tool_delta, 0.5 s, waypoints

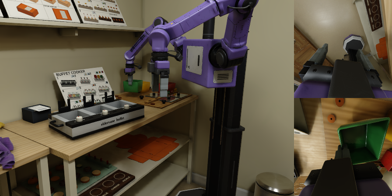R -127 337 1883, 2 100 6, 32 -6 95, 5. L 51 201 943, 0 100 0, -26 0 96, 94. Base. Camera 472, 0 24 97, 100 -1 0

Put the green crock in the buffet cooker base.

R468308412499499520496 L500498501500500500500 B500500500
